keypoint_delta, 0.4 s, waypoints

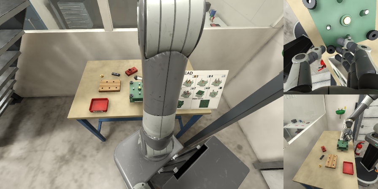R 49 670 474, 0 100 0, 37 0 93, 31, tips 0 -28 176, 30 26 178, 0 26 178, -30 26 178. Base. Head -36 55. Camera 795, 0 82 57, 100 0 0

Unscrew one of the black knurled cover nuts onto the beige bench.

R501500500466500526532500473t500500500i500500500m500500500r500500500 B500500500
